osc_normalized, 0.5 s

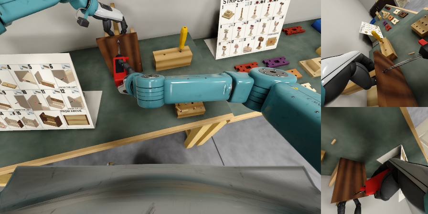R 474 125 989, 96 29 -7, -23 57 -79, 30, tips -12 24 119, 17 64 124, 6 72 125. L 648 172 990, 8 3 -100, -53 85 -2, 10, tips 4 -33 122, 22 -54 124, 3 -61 125. Base. Head 0 62. Camera 120 -2 1365, 47 0 -88, 0 -100 0

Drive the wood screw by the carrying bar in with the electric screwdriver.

[0.019, 0.011, 0.030, -0.291, -0.068, 0.002, 0.70, 0.000, 0.000, 0.000, 0.000, 0.000, 0.000, 0.000, 0.000, 0.000, -0.002, 0.000, 0.002, 0.000, 0.000, 0.000, 1.00, 0.000, 0.000, 0.000, 0.000, 0.000, 0.000, 0.000, 0.000, 0.000, 0.000, 0.000, 0.000, 0.000, 0.000]
